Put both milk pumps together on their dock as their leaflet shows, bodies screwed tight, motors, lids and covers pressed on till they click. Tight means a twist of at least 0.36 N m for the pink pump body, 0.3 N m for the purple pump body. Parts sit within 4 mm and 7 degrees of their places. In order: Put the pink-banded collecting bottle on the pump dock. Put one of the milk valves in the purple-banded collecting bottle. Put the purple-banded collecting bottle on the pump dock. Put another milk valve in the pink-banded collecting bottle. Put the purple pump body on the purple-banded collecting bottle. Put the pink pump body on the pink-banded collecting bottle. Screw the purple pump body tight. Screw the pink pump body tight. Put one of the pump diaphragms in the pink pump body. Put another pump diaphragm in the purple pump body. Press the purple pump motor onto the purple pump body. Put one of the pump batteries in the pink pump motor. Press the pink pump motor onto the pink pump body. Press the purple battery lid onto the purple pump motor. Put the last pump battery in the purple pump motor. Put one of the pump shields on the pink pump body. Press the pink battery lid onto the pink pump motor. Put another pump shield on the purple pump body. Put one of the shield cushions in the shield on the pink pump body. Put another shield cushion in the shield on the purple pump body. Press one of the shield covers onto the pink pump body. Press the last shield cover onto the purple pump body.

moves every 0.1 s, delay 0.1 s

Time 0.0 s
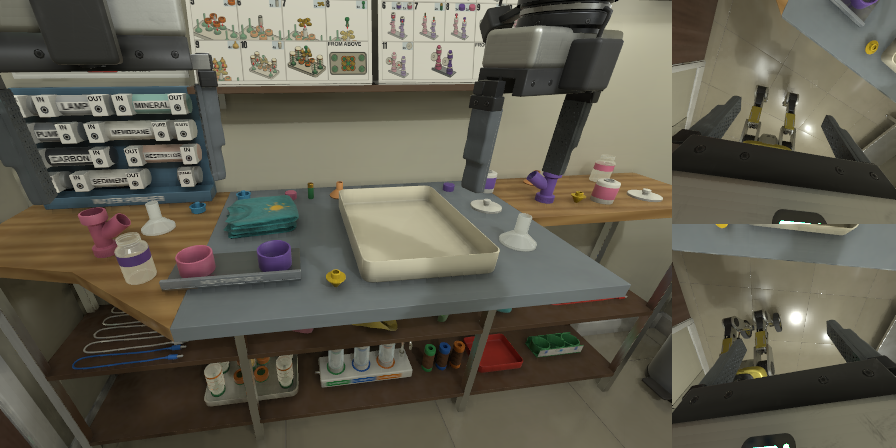C528 R545527325500600500591500542110e600494284 L459523308500600500591500542110e415500261 E475528

hold
R500497500 L500497500
R500490500e500491500 L500490500e500491500
R500482500e500482500 L500482500e500482500
R500478500e500478500 L500478500e500478500
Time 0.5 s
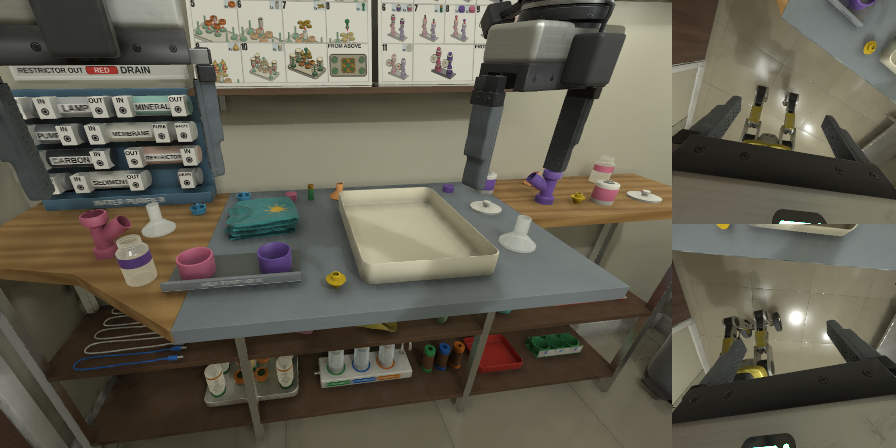C528 R545527325500600500591500542110e600494284 L459522308500600500591500542110e416500261 E475528

R500479500e500479500 L500479500e500479500
R500483500e501481500 L500483500e499481500
R500491500e501488500 L500491500e498489500
L500498500
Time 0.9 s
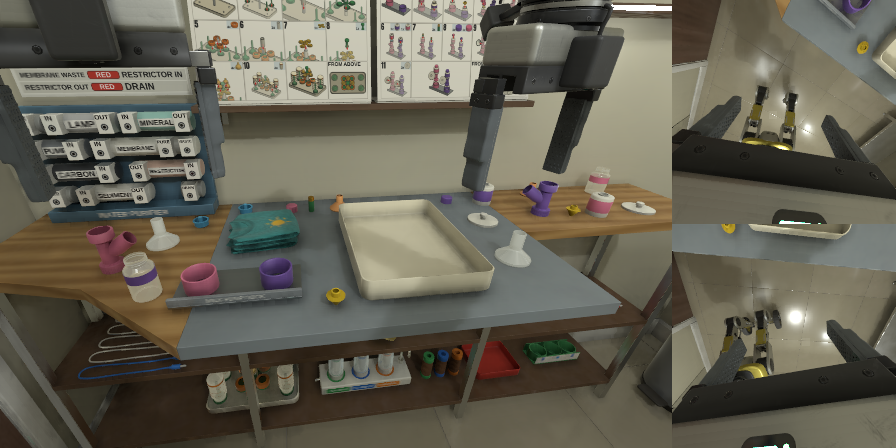C528 R545528325500600500591500542110e600494284 L459523308500600500591500542110e415500261 E475528

hold
hold
hold
hold
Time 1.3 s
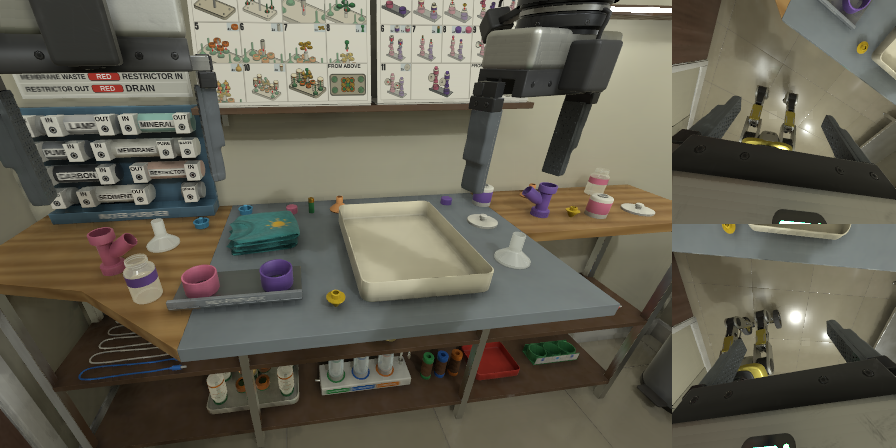C528 R545527325500600500591500542110e600494284 L459523308500600500591500542110e415500261 E475528

E509500
E533500
E565499
E598498
E621498
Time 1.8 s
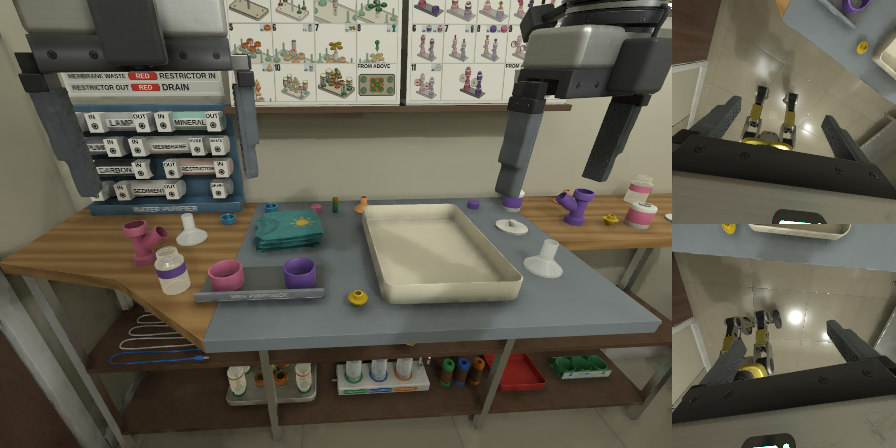C528 R561528316500600500596500526110e609494266 L474523313500600500596500526110e422500275 E485528

E632498
E627498
E607498
E575499
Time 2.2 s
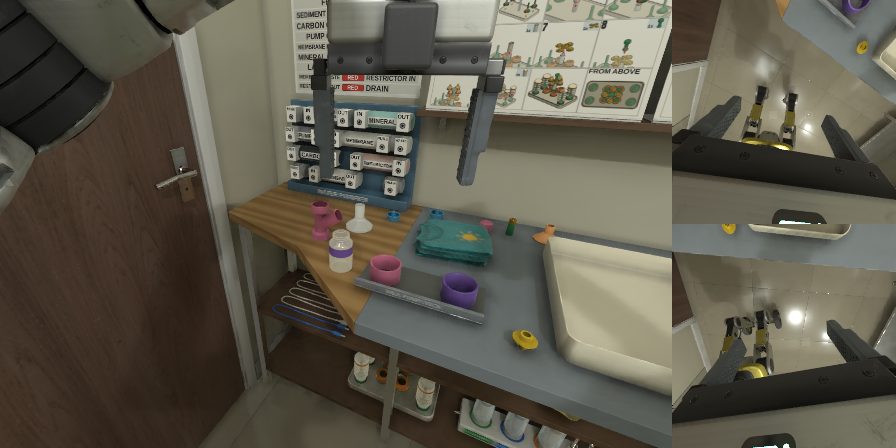C527 R600528269500600500596500471110e613495202 L524523313500600500596500472110e460500308 E517527

hold
hold
hold
hold
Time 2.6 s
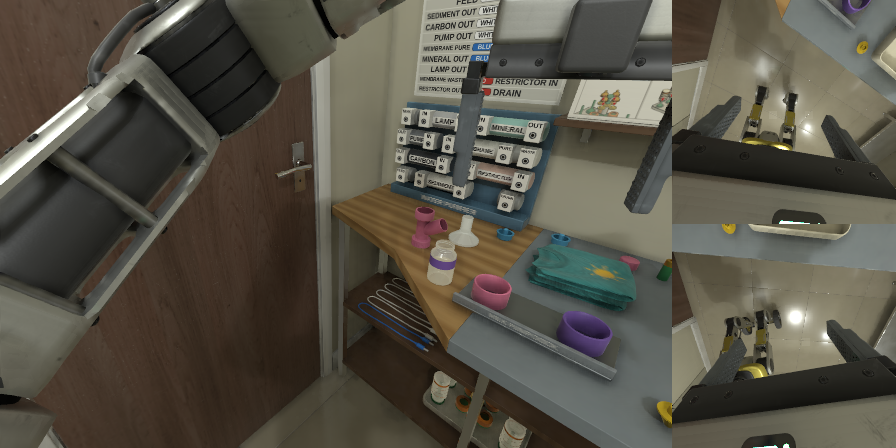C527 R606528249500600500588500453110e606495180 L540523307500600500589500453110e476500314 E528527

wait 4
R501499499
R502499498501502500500
R504498498502503500500
R505497497503504501500
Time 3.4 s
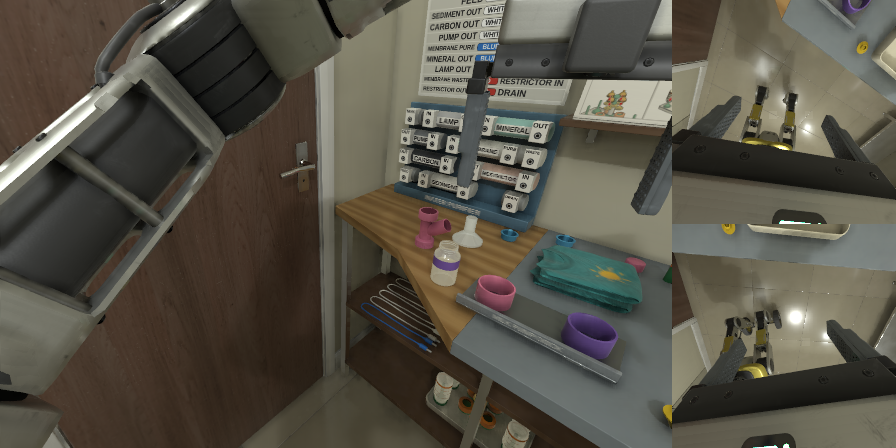C527 R607527248500600501587500452110e606495179 L541523307500600500588500453110e476500314 E528527

R506497496504505501500e499505490
R507497494505506501500e498505488
R508496493506507501500e499508487
R510496493507508502500e500510487
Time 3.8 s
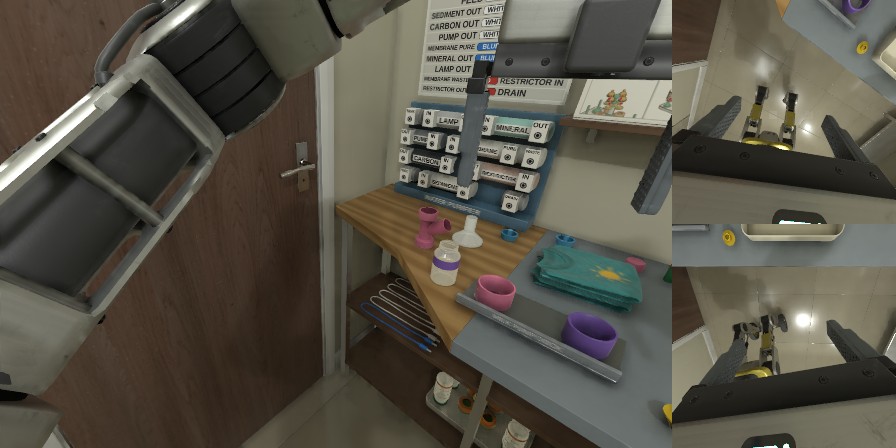C527 R610526246499600508583505445110e606498174 L541523307500600500588500453110e476500314 E528527

R511496493507509502500e501512486
R511496493507510503500e501513486
R512497492508510503500e501514486
R512497493509510504500e501517486
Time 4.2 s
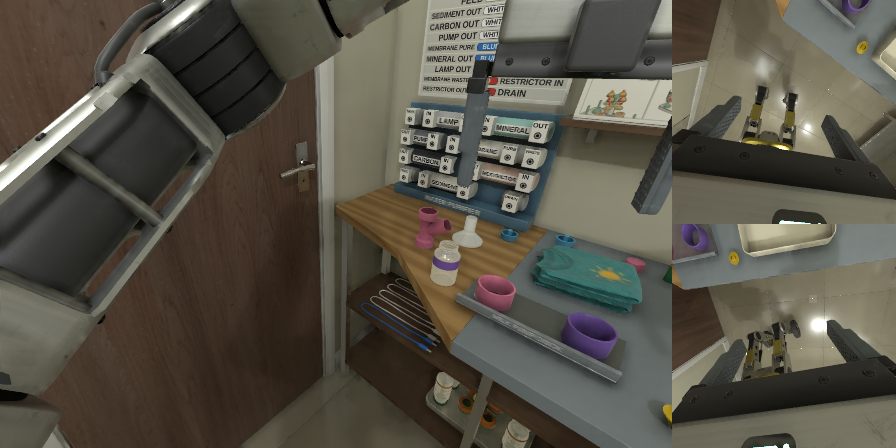C527 R615524243497598520574516435110e607504168 L541523307500600500588500453110e476500314 E528527

R511498494510510505500e502519487
R512498495510510505500e503521489
R511499496510509505500e504521492
R510500498510509506500e504522493
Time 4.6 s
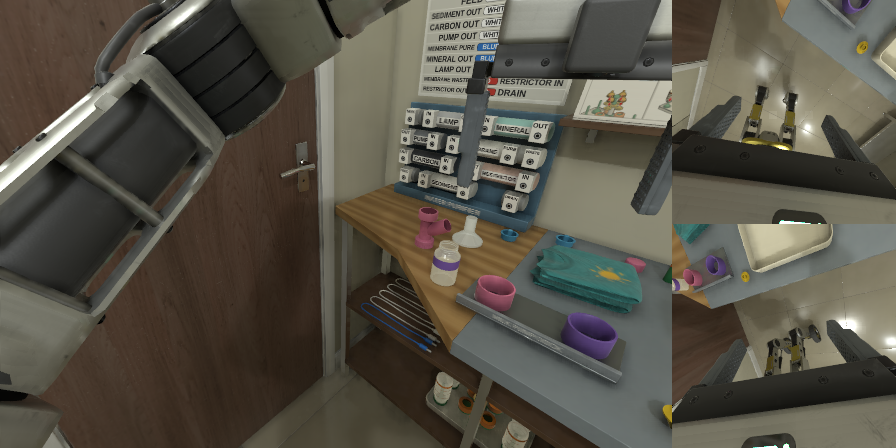C527 R620523240494593535562531428110e608514163 L541523307500600500588500453110e476500314 E528527

R509499501510508507500e505522496
R509499504510507507500e507523500
R508499506510507507500e508523503
R506498509509506508500e508522505
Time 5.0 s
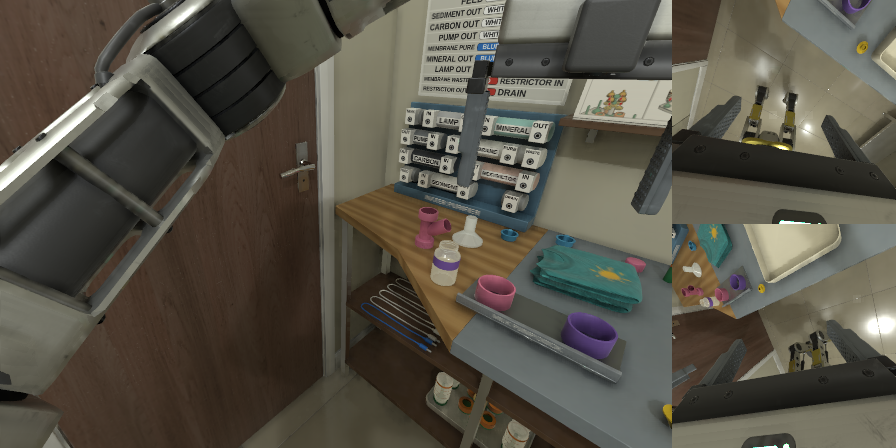C527 R624523241489586551549549428110e611524162 L541523307500600500588500453110e476500314 E528527

R503497512509504508500e509519509
R502495515508503507500e510518512
R500493517508503506500e511515515
R498491520508502506500e510513517
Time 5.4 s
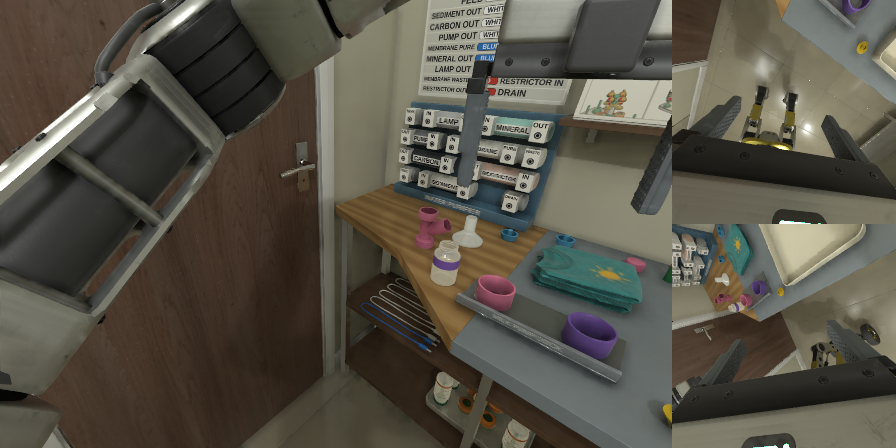C527 R625521247483576562538563432110e615532167 L541523307500600500588500453110e476500314 E528527

R495489523507501506500e511510521
R486490531504498509500e512506528 Le499498500
R476500540500492510500e512502537
R472511542495487505500e512499542
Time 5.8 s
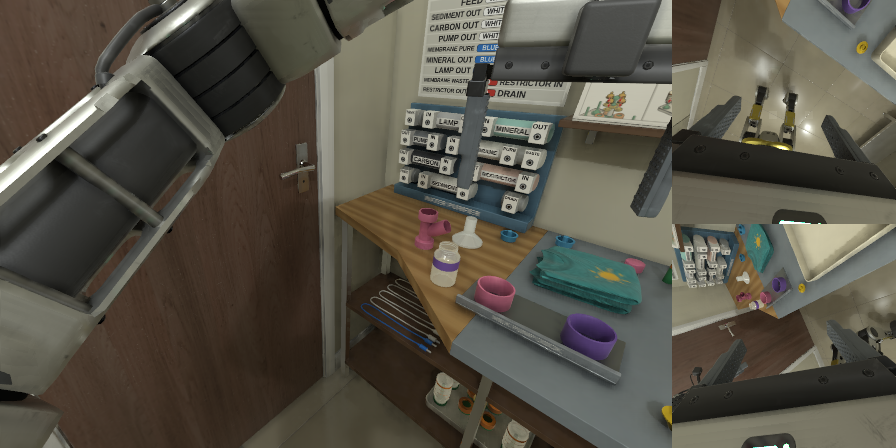C527 R622518258475569568531572438110e620535180 L541523307500600500588500453110e476500314 E528527

R478520533491486496500e508494533 Le500499499
R484523522490486492500e504491525
R485521518490486491500e503489525
R486520517490486490500e502488525
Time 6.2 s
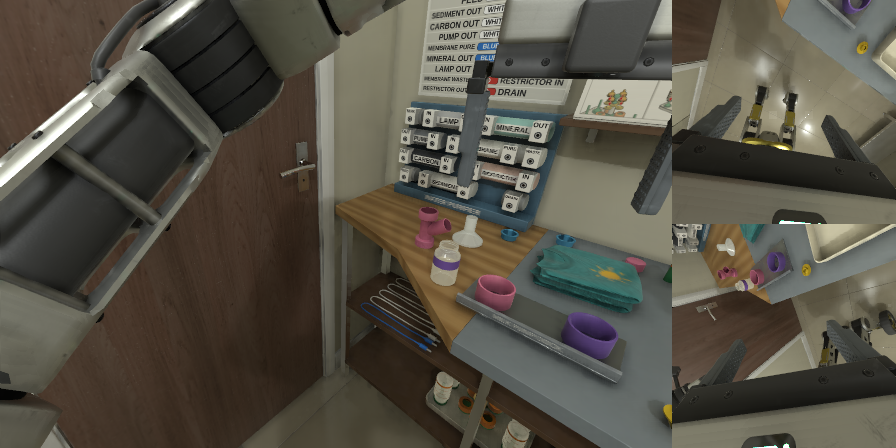C527 R612526272465579551547562437110e623531193 L541523307500600500588500453110e476500314 E528527

R488518515490487490500e501487524
R490516512490489489500e499484520
R491514509490490489500e498484518
R493511507491490489500e497484517
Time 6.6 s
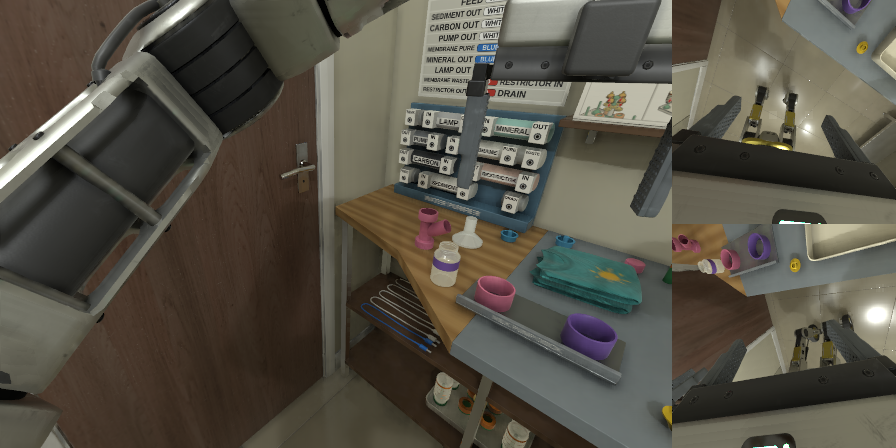C527 R607534278471591531568542440110e623525203 L541523307500600500588500453110e476500314 E528527

R496510505491491490500e496483514
R498508503492493490500e495482512
R499506502492494490500e495484511
R500505501493494491500e495485510
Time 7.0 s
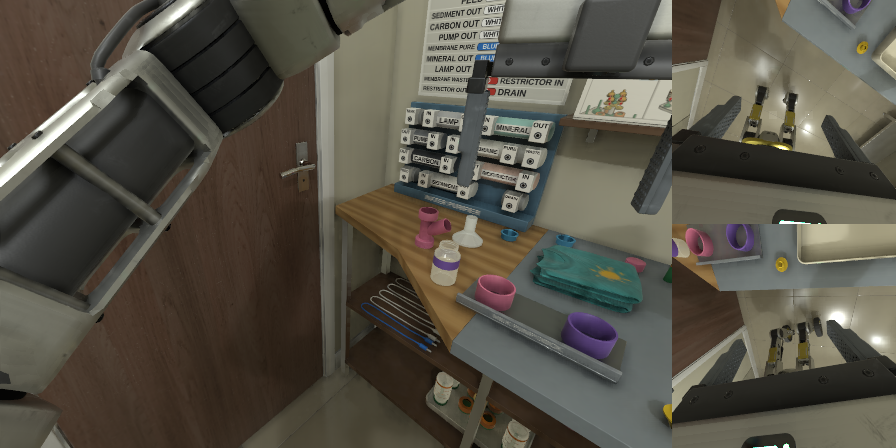C527 R605538280483597516580523445110e621517209 L541523307500600500588500453110e476500314 E528527

R501504500493495492500e495486508
R502503499494496493500e496489507
R502502499495497494500
R503501499496498495500e496491504
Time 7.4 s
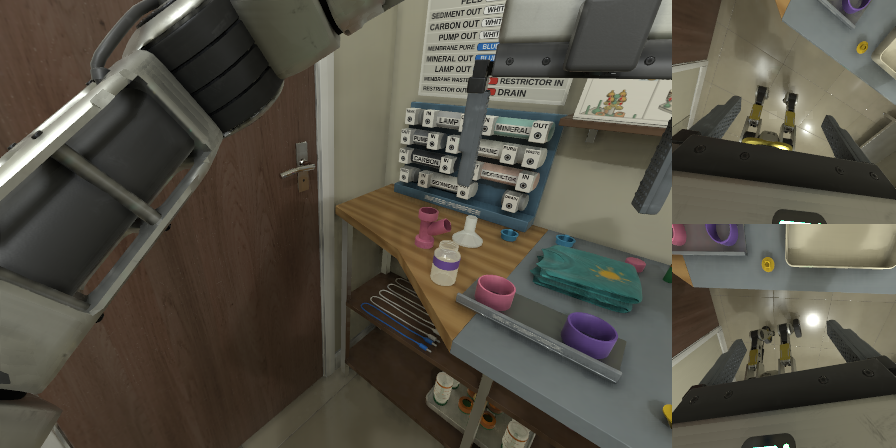C527 R606539280494600505586508450110e619513212 L541523307500600500588500453110e476500314 E528527

R502500499497498496500
R501499499498499497500
hold
R501500500499500499500
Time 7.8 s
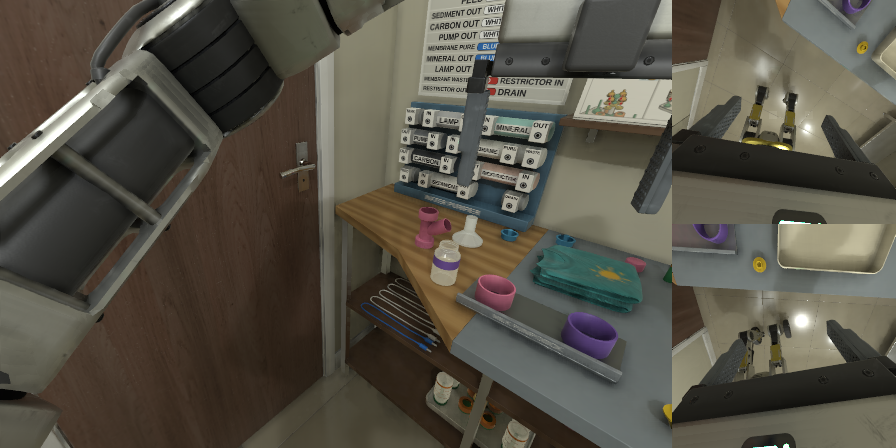C527 R606539279500600501587501451110e618510213 L541523307500600500588500453110e476500314 E528527

hold
hold
hold
E492499
E472498
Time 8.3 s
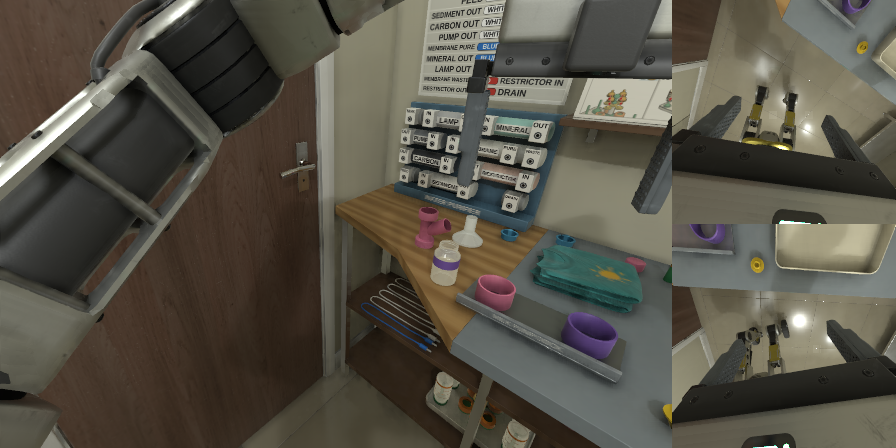C527 R606539280500600500587500451110e618510213 L540523307500600500588500453110e476500314 E528527

E443496
E412494
E384492
E363491
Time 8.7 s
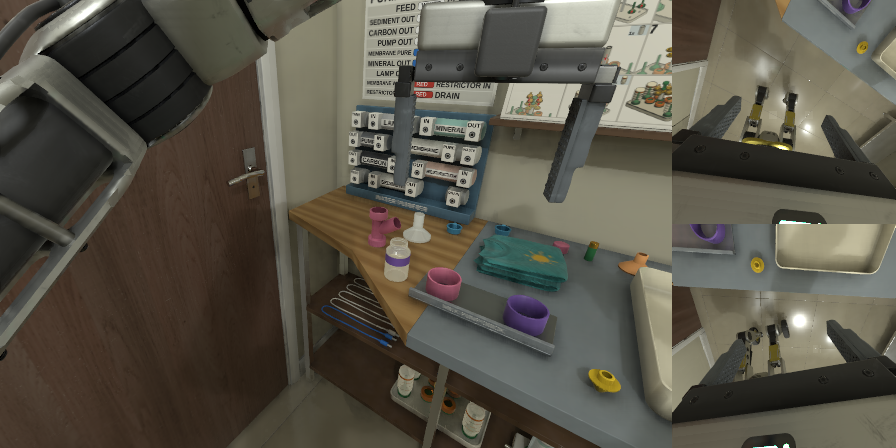C526 R589540306500600500597500476110e617511245 L518523315500600500598500478110e454500304 E513526

E348490
E342490
E344490
E354490
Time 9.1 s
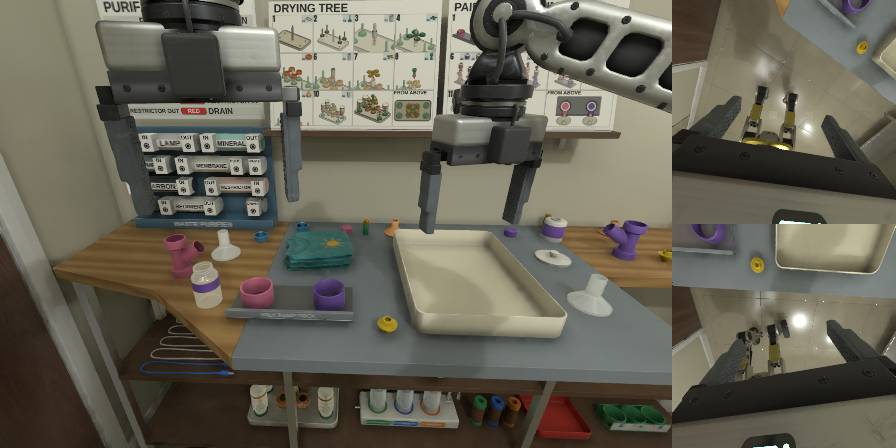C523 R521541344500600500591500541110e581512313 L459524307500600500590500543110e415501260 E475523

E373491
E398493
E429495
E460497
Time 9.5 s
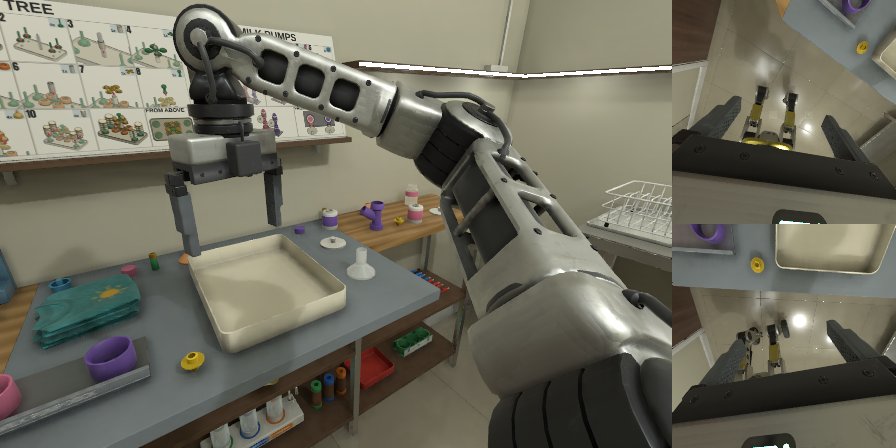C521 R456542338500600500557500582110e523513343 L423525275500600500555500583110e409502212 E444521

hold
hold
hold
hold
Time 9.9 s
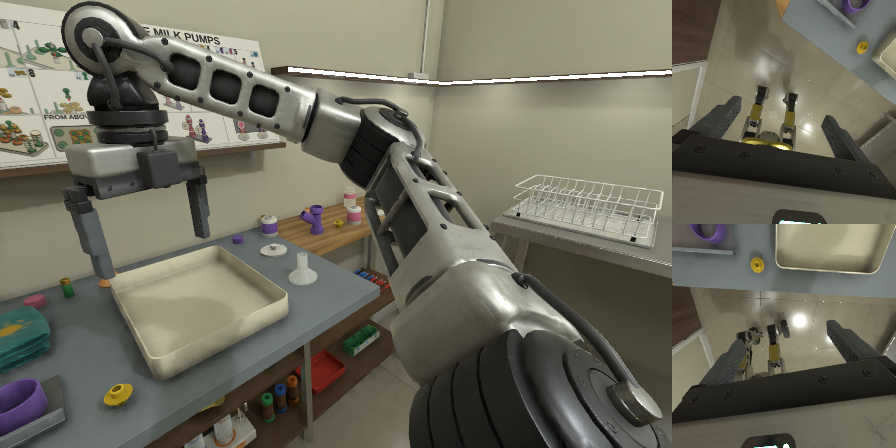C521 R446542333500600500549500587110e512513344 L418525267500600500547500588110e411502203 E438521

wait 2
L490505493500499502466e497498489
L478511484500497504500e495493476
L467516476500495506500e495491466
L460519471500494508500e497489461
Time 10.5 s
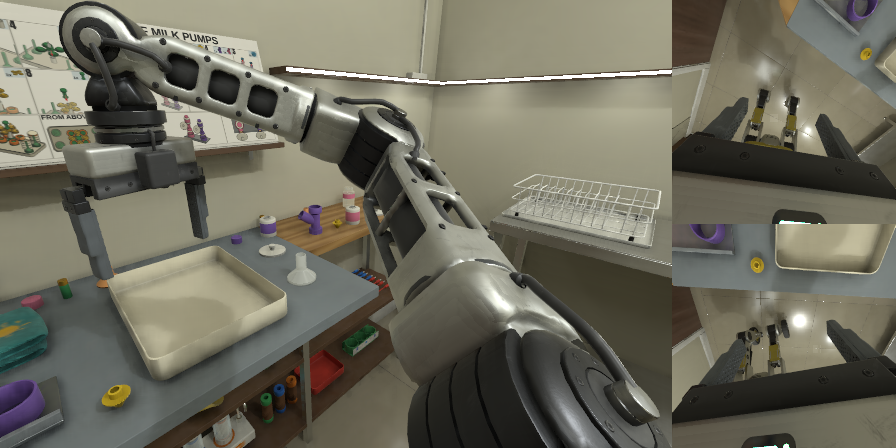C521 R446542333500600500549500587110e512513344 L412529263496600500544502590076e410500194 E438521

L456521469500494509500e496494461
L455521468500494509500e493504464
R500501500 L454521468500493508500e492511467
L454522468501493508500e493513469
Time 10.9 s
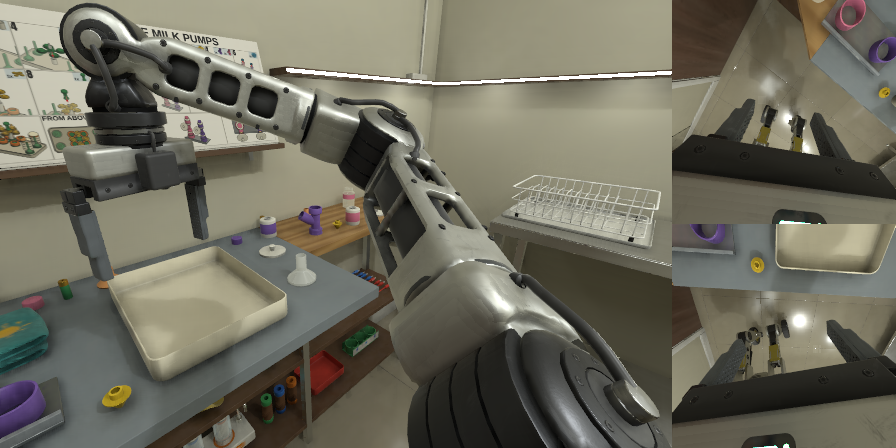C521 R446542333500600500549500587110e512513345 L392538249483598499535507594076e407501178 E438521

L455522468501494509500
L455521468501494509500
L455521468501494509500
L455521468501494509500
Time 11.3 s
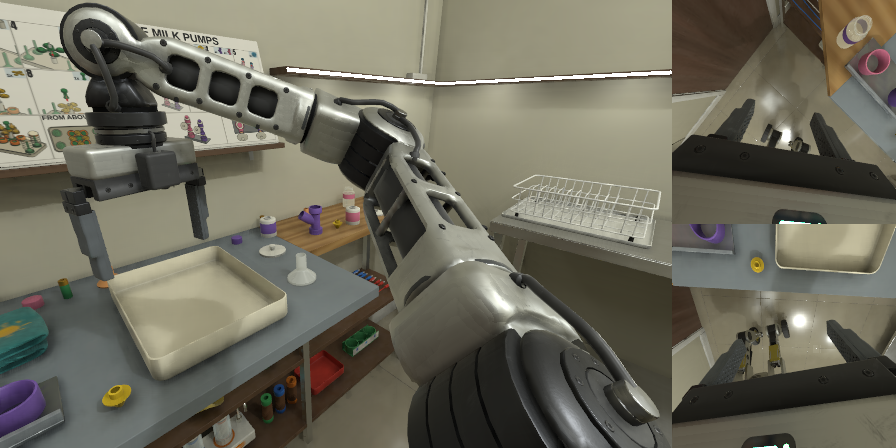C521 R446542333500600500549500587110e512513345 L372548235470595498524509597076e404508165 E438521

L455521468502493509500
L455521468502493509500
L455521468502494509500
L455521469502494510500
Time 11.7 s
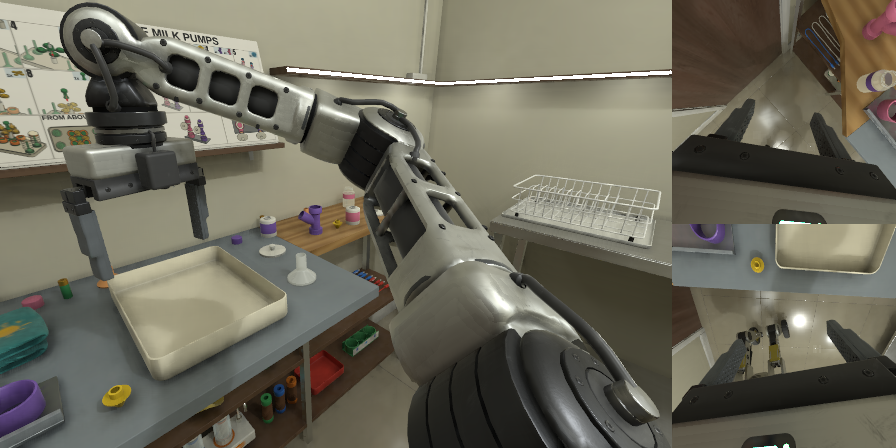C521 R446542333500600500549500587110e512513345 L352557220458591497513509599076e404516155 E438521

L455521468502494510500
L455521468503495509500e501513487
L455520468503495509500
L456520469503494509500
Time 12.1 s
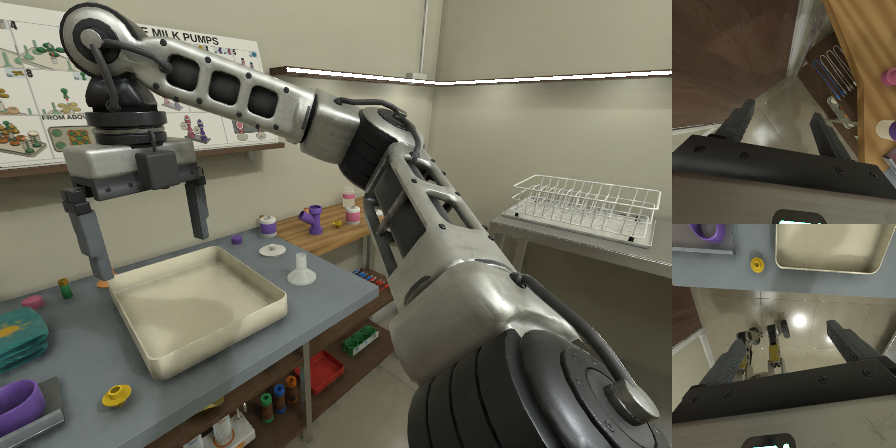C521 R446542333500600500549500587110e512513345 L332567206446584496504507600076e404523149 E438521

L456520469504495509500
L458519470504495509500
L465516476503496508500
R500500500 L474511483502497506500e498506503
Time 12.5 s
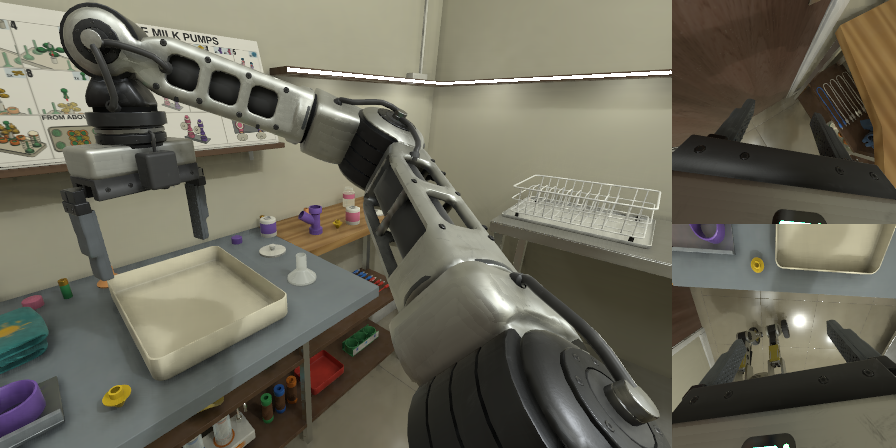C521 R446542333500600500549500587110e512513345 L313576192436577496495502600076e403530148 E438521

L486505492
L496500499
hold
hold
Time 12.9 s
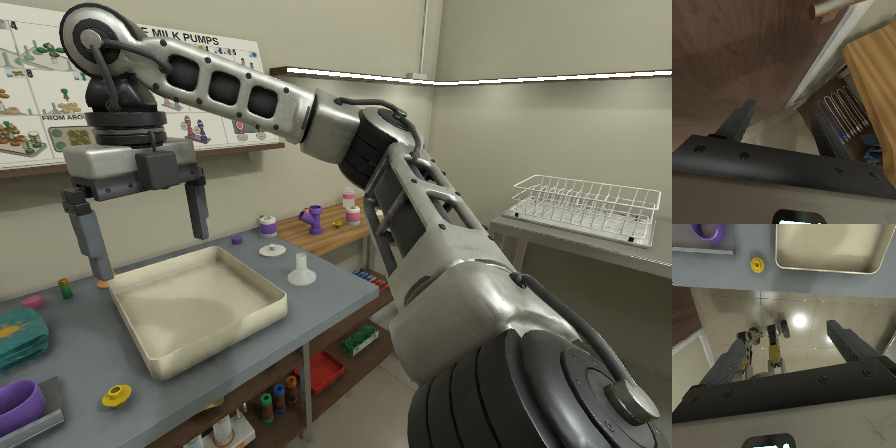C521 R446542333500600500549500587110e512513345 L308578189433574495493500600076e402530149 E438521

hold
B500500497
B500500491
B500500484
B500500477
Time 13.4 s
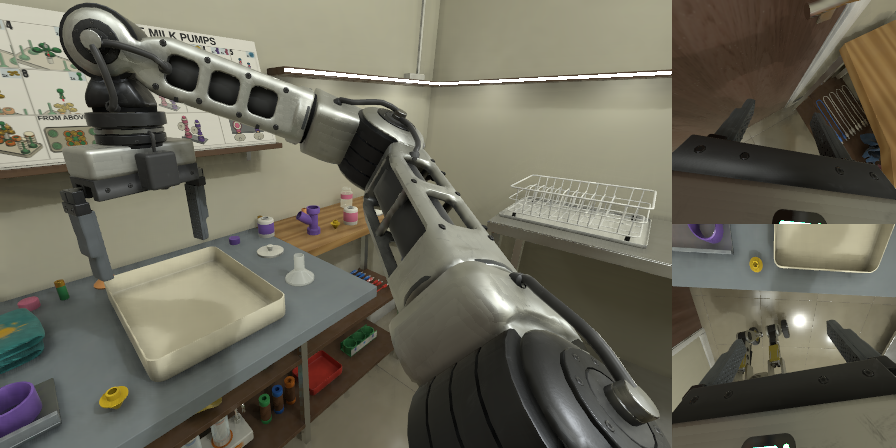C521 R446542333500600500549500587110e513513345 L308578189433574495493500600076e402530150 E438521

L500500501 B500500471
R501500500 B500500465
L500500501 B500500459
L500500501 B500500454
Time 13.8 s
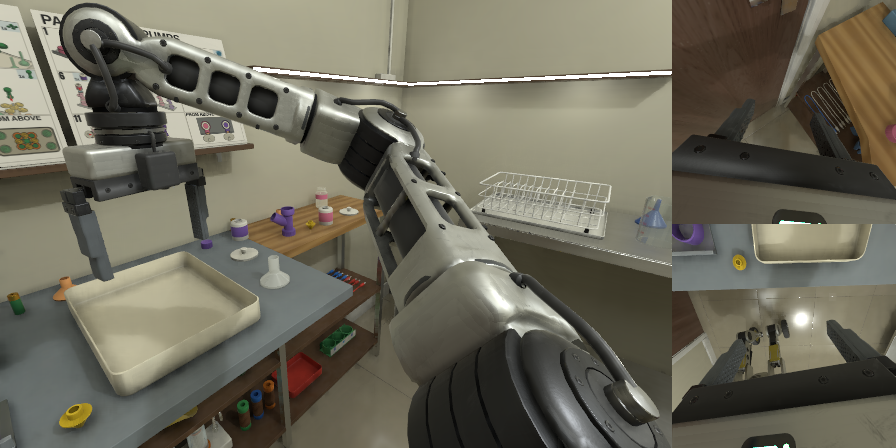C521 R446542333500600500549500587110e514513345 L308578189433574495493500600076e401530151 E438521

R500500501 B500500449
B500500443
B500500438
R501500500 L500500501 B500500435
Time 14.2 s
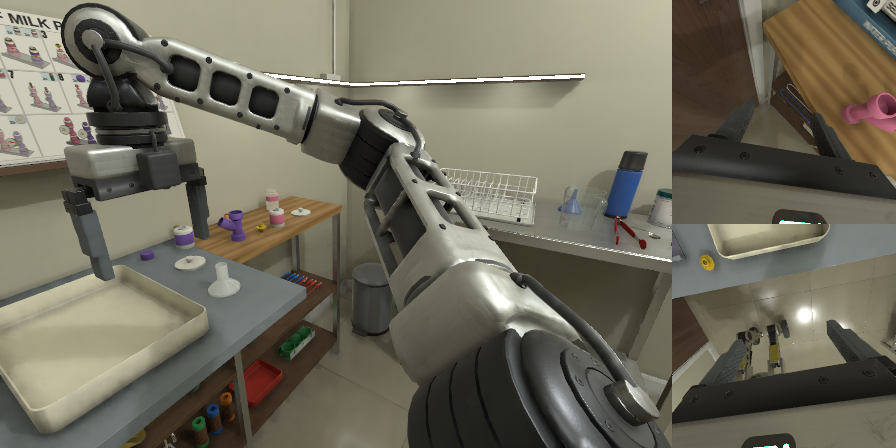C521 R446542333500600500549500587110e515513344 L308578190433575495493500600076e400530152 E438521

B500500431
B500500427
B500500424
B500500422
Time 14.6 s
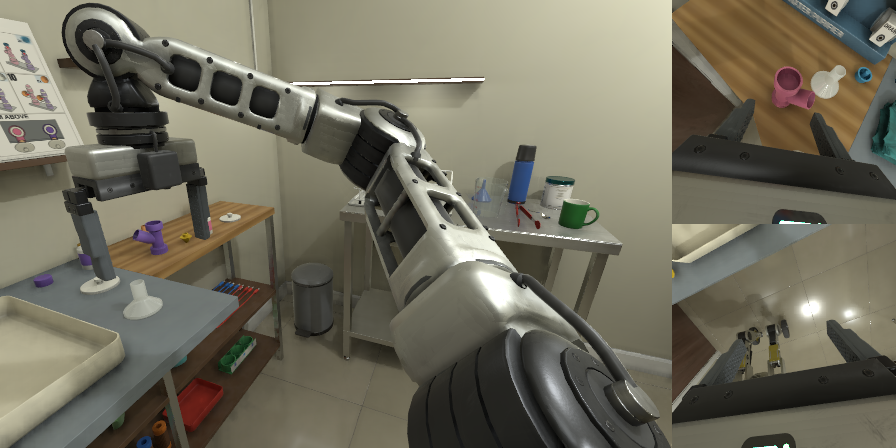C521 R446542333500600500549500587110e516513344 L308578190433575495493500600076e400530153 E438521

B500500420
B500500419
L500499501 B500500418
B500500417
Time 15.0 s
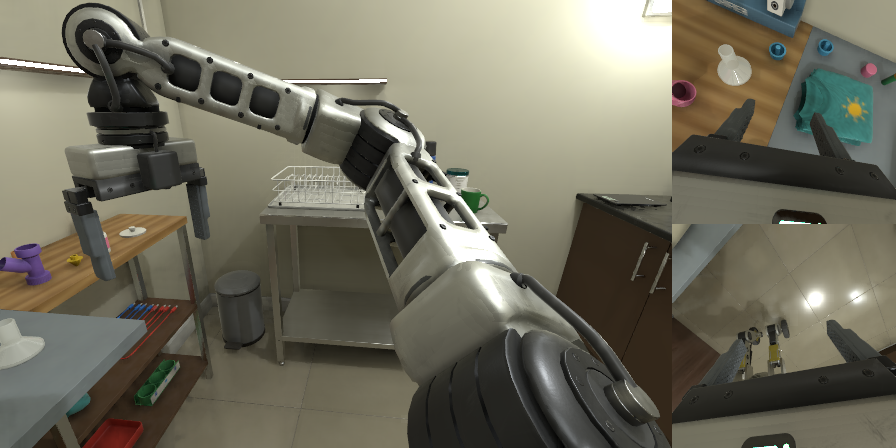C521 R446542333500600500549500587110e517513344 L308578190433575495493500600076e400530153 E438521

B500500417
B500500418
B500500419
B500500420
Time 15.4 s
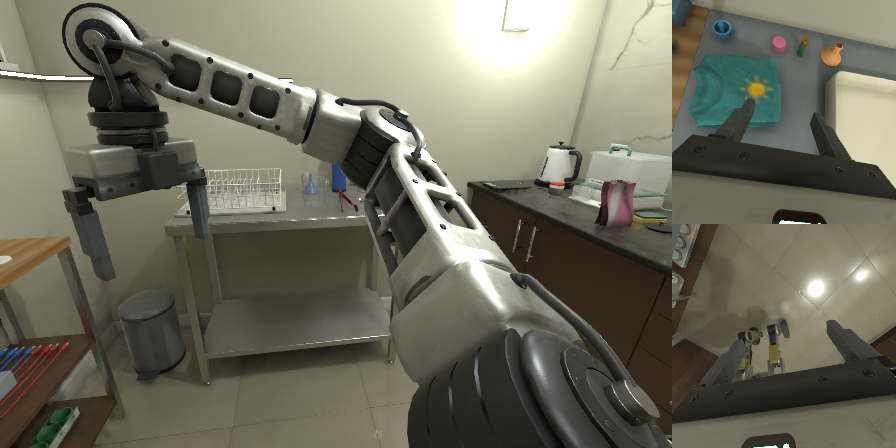C521 R446542333500600500549500587110e516513344 L308578190433575495493500600076e400530153 E438521

B500500423
B500500426
L500500499 B500500429
B500500432
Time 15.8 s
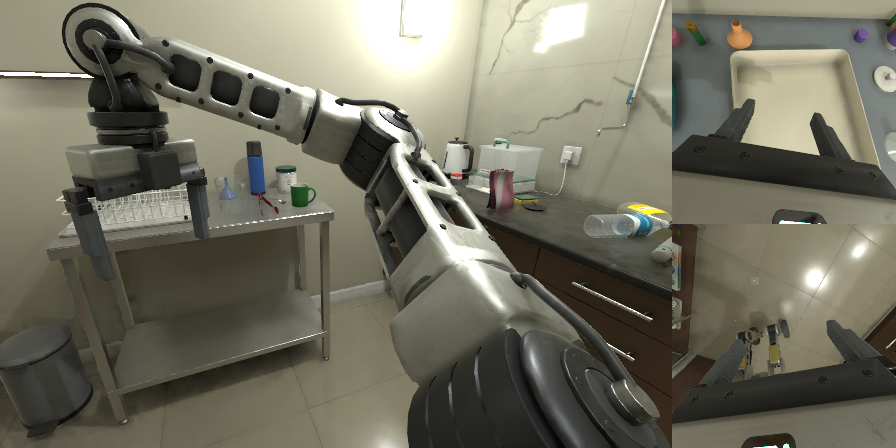C521 R446542333500600500549500587110e516513344 L308578190433575495493500600076e400530153 E438521

B500500436
B500500441
L500500499 B500500446
B500500451
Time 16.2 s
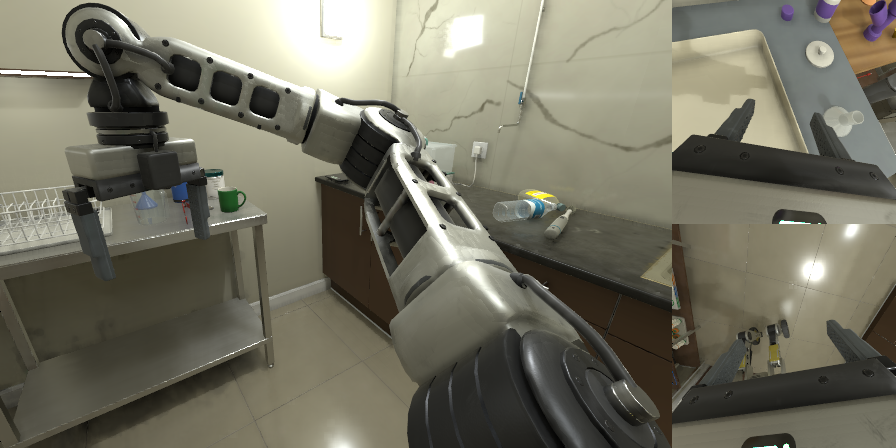C521 R446542333500600500549500587110e515513344 L308578190433574495493500600076e401530152 E438521

B500500456
B500500461
R499500500 L501500499 B500500468
B500500474
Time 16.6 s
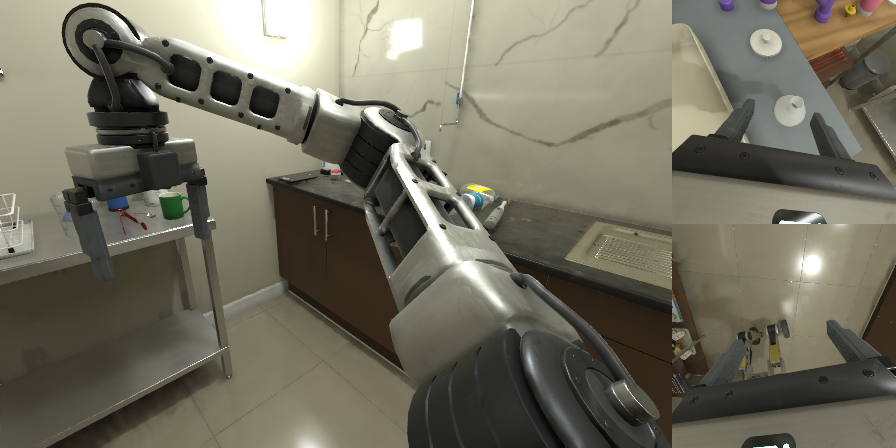C521 R446542333500600500549500587110e514513345 L308578190433574495493500600076e401530151 E438521

B500500481
B500500487
R499500499 L500500499 B500500493
B502500498
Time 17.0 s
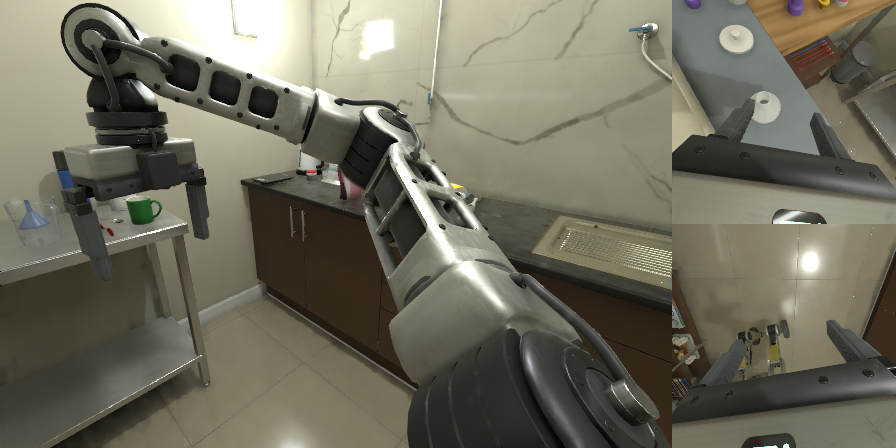C521 R446542333500600500549500587110e512513345 L308578189433574495493500600076e402530149 E438521

B506500502
B512500503
L499501500 B519500503
B526500504
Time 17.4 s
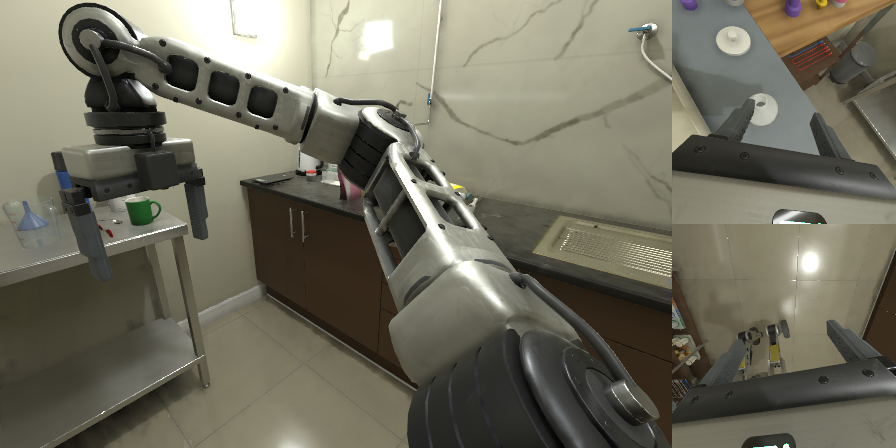C521 R446542333500600500549500587110e510513345 L308578189433574495493500600076e401530150 E438521

B531500505
B536500506
B542500506
B547500507
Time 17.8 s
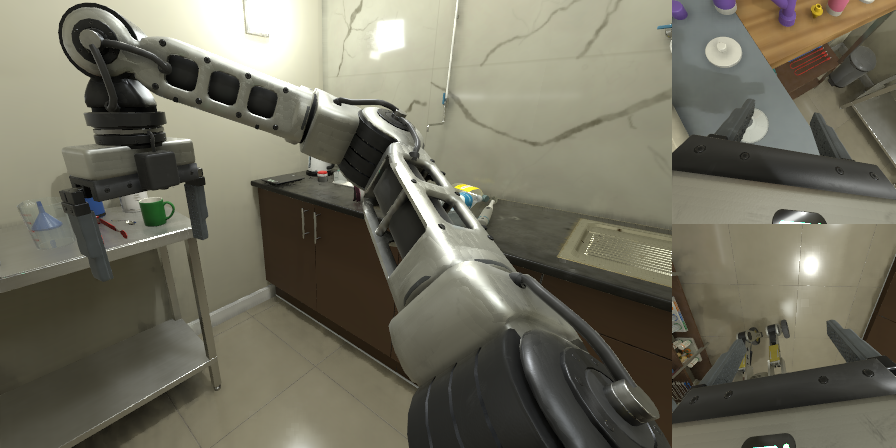C521 R446542333500600500549500587110e509513346 L308578189433574495493500600076e400530150 E438521

B552501508
B556501509
B559501510
B562500511
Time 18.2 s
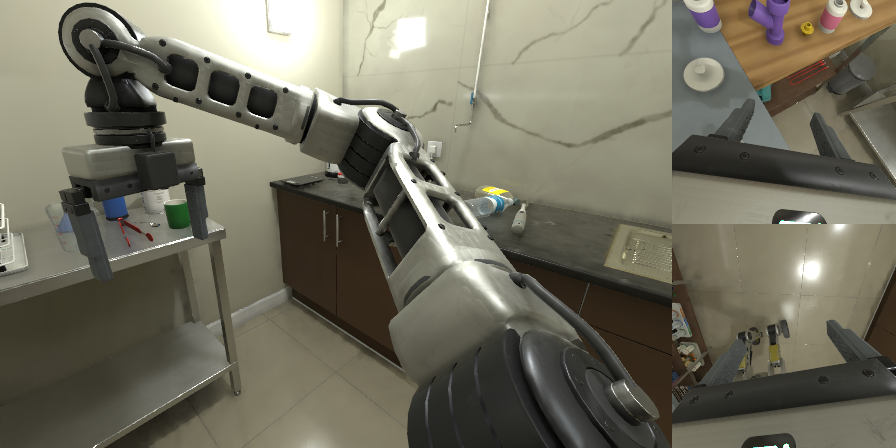C521 R446542333500600500549500587110e508513346 L308578189433574495493500600076e400530150 E438521

B565500511
B568501511
B570501511
B571501511
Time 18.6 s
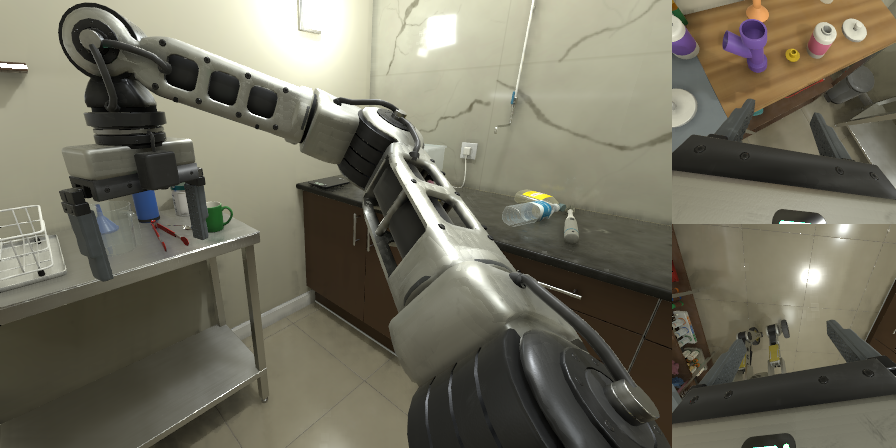C521 R446542333500600500549500587110e508513346 L308578189433574495493500600076e399530150 E438521

B571501512
B572501512
B572500512
B570500511
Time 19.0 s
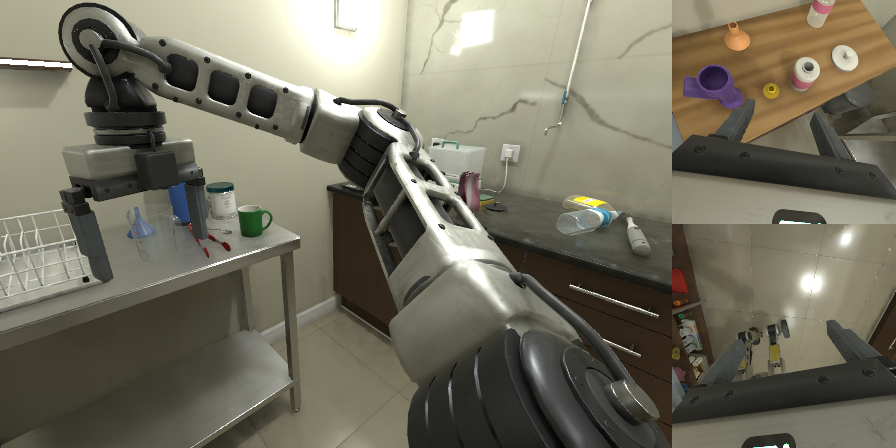C521 R446542333500600500549500587110e508513347 L308578189433574495493500600076e399530151 E438521

B569501511
B567501511
B564501511
B561501510
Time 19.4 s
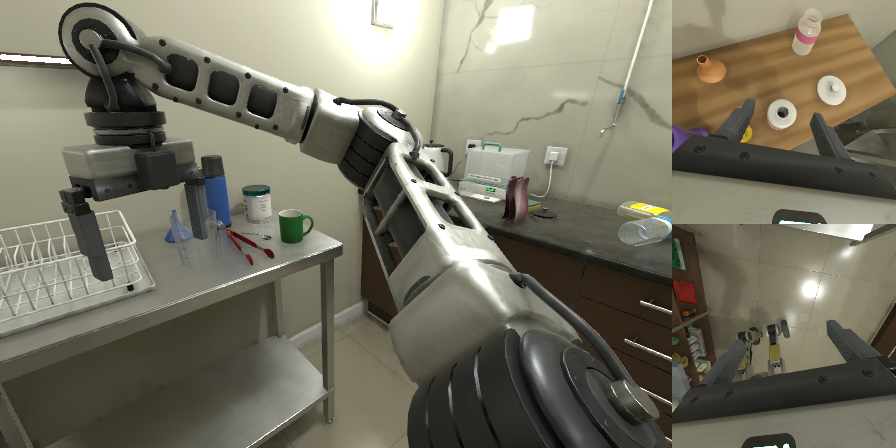C521 R446542333500600500549500587110e509513346 L308578189433575495493500600076e400530150 E438521

B558500509
B554500508
B550500508
B545500508
